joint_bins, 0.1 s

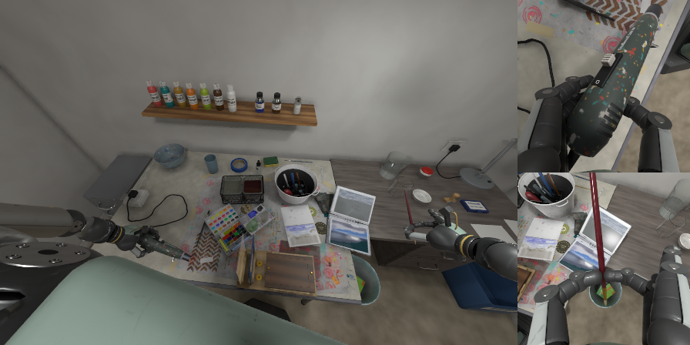R joints 17 86 -44 111 -22 -5 157, 542 -397 293, 63 30 -72, 55 -83 13, 1, tips 0 -11 129, 23 87 142, 0 8 130, -23 79 145. L joints 28 94 -95 97 -10 13 119, 255 539 111, 23 -26 -94, -88 -47 -8, 29, tips 0 26 145, 23 -22 146, 0 -21 147, -23 -24 147. Torso joints 896. Base. Head 17 49. Camera 128 24 880, 63 20 -75, 30 -95 0

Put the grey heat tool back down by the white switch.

128 128 128 128 128 128 128 1 128 128 128 128 128 128 128 128 128 128 128 128 127 128 126 128 133 127 131 53 128 128 128 128 128 128 128 128 128 128 128 128 128 128 128 128 128 128
